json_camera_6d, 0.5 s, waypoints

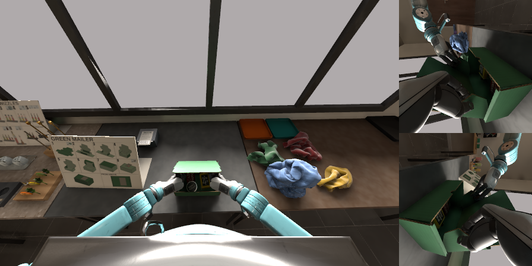R 83 203 639, 2 -17 98, -99 -17 -1, 0, tips 15 37 124, 21 50 124, 5 51 124. L -107 204 637, -4 -17 98, -98 18 -1, 0, tips 16 -39 123, 22 -52 125, 4 -53 124. Base. Head 0 49. Camera 1599, 0 -66 -75
{"right": {"position": [0.083, 0.203, 0.639], "rotation": [-0.165, 0.971, 0.175, -0.986, -0.166, -0.007], "gripper": 0.000, "thumb": [0.015, 0.037, 0.124], "index": [0.021, 0.050, 0.124], "middle": [0.005, 0.051, 0.124]}, "left": {"position": [-0.107, 0.204, 0.637], "rotation": [0.180, 0.967, 0.179, -0.983, 0.184, -0.005], "gripper": 0.000, "thumb": [0.016, -0.039, 0.123], "index": [0.022, -0.052, 0.125], "middle": [0.004, -0.053, 0.124]}, "base": [0.000, 0.000, 0.000], "head": [-0.001, 0.850]}

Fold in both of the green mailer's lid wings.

{"right": {"position": [0.087, 0.222, 0.649], "rotation": [-0.101, 0.937, 0.333, -0.995, -0.100, -0.020], "gripper": 0.000, "thumb": [0.016, 0.052, 0.118], "index": [0.020, 0.042, 0.120], "middle": [0.005, 0.048, 0.123]}, "left": {"position": [-0.109, 0.222, 0.648], "rotation": [0.119, 0.934, 0.336, -0.992, 0.122, 0.011], "gripper": 0.000, "thumb": [0.017, -0.055, 0.117], "index": [0.020, -0.042, 0.120], "middle": [0.005, -0.050, 0.122]}, "base": [0.000, 0.000, 0.000], "head": [0.000, 0.850]}
